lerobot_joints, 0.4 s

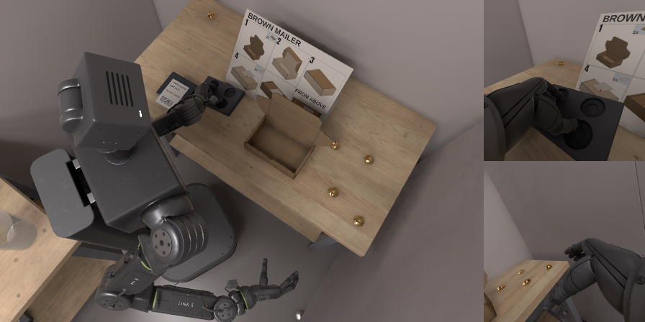R joints -50 -4 42 120 -60 33 150, 253 -382 139, 80 48 -36, 58 -79 21, 81, tips 13 -10 103, 18 89 104, 3 90 105, -11 90 102, -24 88 86. L joints -26 3 -12 134 -44 -74 105, 376 241 116, 63 -9 -77, -16 -99 -2, 25, tips 14 -16 104, 12 -68 106, 5 -38 53, -8 -36 47, -18 -35 43. Torso joints 856. Base. Camera 151 -349 1200, 15 28 -95, 87 -50 -1
{"right_j1.pos": -50.4, "right_j2.pos": -4.4, "right_j3.pos": 42.4, "right_j4.pos": 120.5, "right_j5.pos": -60.3, "right_j6.pos": 33.4, "right_j7.pos": 150.3, "right_grip.pos": 100, "right_thumb_x.pos": 12.5, "right_thumb_y.pos": -10.3, "right_thumb_z.pos": 103.3, "right_index_x.pos": 17.8, "right_index_y.pos": 89.0, "right_index_z.pos": 104.3, "right_middle_x.pos": 3.3, "right_middle_y.pos": 89.6, "right_middle_z.pos": 105.3, "right_ring_x.pos": -10.6, "right_ring_y.pos": 89.9, "right_ring_z.pos": 102.2, "right_little_x.pos": -23.6, "right_little_y.pos": 87.8, "right_little_z.pos": 85.8, "left_j1.pos": -26.1, "left_j2.pos": 3.0, "left_j3.pos": -12.2, "left_j4.pos": 134.4, "left_j5.pos": -43.9, "left_j6.pos": -74.4, "left_j7.pos": 104.6, "left_grip.pos": 31, "left_thumb_x.pos": 13.7, "left_thumb_y.pos": -15.8, "left_thumb_z.pos": 104.1, "left_index_x.pos": 12.3, "left_index_y.pos": -68.1, "left_index_z.pos": 105.6, "left_middle_x.pos": 5.4, "left_middle_y.pos": -38.0, "left_middle_z.pos": 52.7, "left_ring_x.pos": -8.2, "left_ring_y.pos": -35.7, "left_ring_z.pos": 47.0, "left_little_x.pos": -18.5, "left_little_y.pos": -35.1, "left_little_z.pos": 43.0, "t1.pos": 856.5, "forward.pos": 0.0, "left.pos": 0.0, "turn_left.pos": 0.0}

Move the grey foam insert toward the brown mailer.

{"right_j1.pos": -50.4, "right_j2.pos": -4.4, "right_j3.pos": 42.4, "right_j4.pos": 120.5, "right_j5.pos": -60.3, "right_j6.pos": 33.5, "right_j7.pos": 150.3, "right_grip.pos": 100, "right_thumb_x.pos": 12.5, "right_thumb_y.pos": -10.3, "right_thumb_z.pos": 103.3, "right_index_x.pos": 17.8, "right_index_y.pos": 89.0, "right_index_z.pos": 104.3, "right_middle_x.pos": 3.3, "right_middle_y.pos": 89.6, "right_middle_z.pos": 105.3, "right_ring_x.pos": -10.6, "right_ring_y.pos": 89.9, "right_ring_z.pos": 102.2, "right_little_x.pos": -23.6, "right_little_y.pos": 87.8, "right_little_z.pos": 85.8, "left_j1.pos": -23.6, "left_j2.pos": -1.3, "left_j3.pos": -16.5, "left_j4.pos": 120.8, "left_j5.pos": -50.5, "left_j6.pos": -71.9, "left_j7.pos": 111.1, "left_grip.pos": 12, "left_thumb_x.pos": 13.6, "left_thumb_y.pos": -28.0, "left_thumb_z.pos": 102.5, "left_index_x.pos": 13.7, "left_index_y.pos": -53.9, "left_index_z.pos": 104.0, "left_middle_x.pos": 5.4, "left_middle_y.pos": -38.0, "left_middle_z.pos": 52.6, "left_ring_x.pos": -8.2, "left_ring_y.pos": -35.8, "left_ring_z.pos": 46.7, "left_little_x.pos": -18.0, "left_little_y.pos": -34.4, "left_little_z.pos": 43.0, "t1.pos": 856.3, "forward.pos": 0.0, "left.pos": 0.0, "turn_left.pos": 0.0}
